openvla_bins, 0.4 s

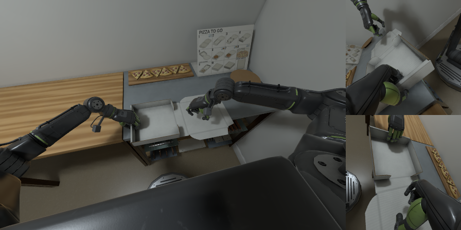R 129 11 616, 20 64 74, -81 -32 49, 32, tips 16 15 112, 15 80 114, 6 44 74, -10 40 66, -21 39 59. L -227 71 661, -1 56 83, -99 9 -8, 11, tips 15 -39 123, 20 -66 124, 3 -65 124, -12 -63 121, -27 -66 109. Base. Head -13 56. Camera 1432, 0 -55 -83

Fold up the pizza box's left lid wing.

173 97 148 130 141 155 82 128 125 123 128 131 122 128 127 129 128 128 129 128 128 128 146 98 84 131 124 112 142 128 143 129 129 120 129 128 120 128 128 117 128 128 119 128 128 128 128 128 128
